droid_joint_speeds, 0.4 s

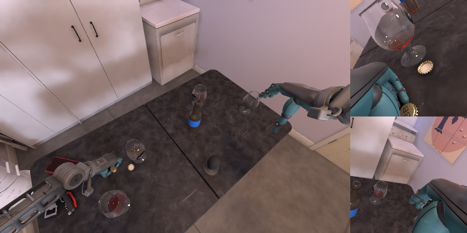R joints -5 70 36 141 67 -94 51, 405 -366 373, 14 8 -99, 96 -25 11, 96, tips 15 -12 123, 21 106 124, 4 106 125, -13 107 122. L joints 53 60 -84 101 74 -31 -14, 493 212 -4, 1 0 -100, -60 80 -1, 19, tips 16 -18 106, 18 -62 108, 6 -43 74, -10 -40 66. Torso joints 480. Base. Camera 229 -19 723, 55 -15 -82, -27 -96 0

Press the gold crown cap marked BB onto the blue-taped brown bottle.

[0.00, 0.00, 0.00, 0.00, 0.00, 0.00, 0.00, 0.00, 0.000, 0.000, 0.000, 0.000, 0.000, 0.000, 0.000, 0.000, 0.000, 0.000, 0.000, 0.000, 0.00, 0.00, 0.00, 0.00, 0.01, 0.00, 0.00, 0.98, 0.002, -0.018, -0.005, 0.003, 0.012, -0.009, 0.000, 0.000, -0.011, 0.000, 0.001, -0.008, 0.000, 0.000, 0.000, 0.000]
